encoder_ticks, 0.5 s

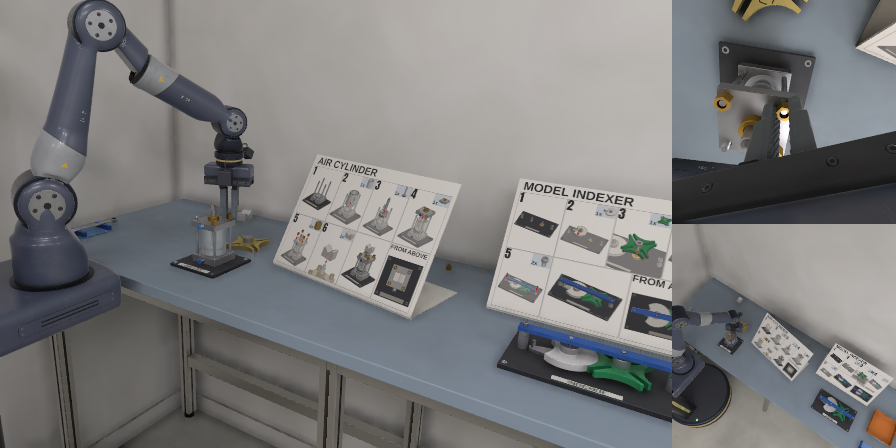R joints 27 25 95 0 60 127, 420 -179 130, 0 0 -100, 44 -90 0, 12. Torso joints 501. Base. Camera -585 -1074 523, 82 48 -30, 52 -85 5
2351,2333,3131,2050,2730,3497,12,501,0,0,2048

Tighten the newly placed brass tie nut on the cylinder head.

2352,2333,3132,2051,2727,3944,27,501,0,0,2048
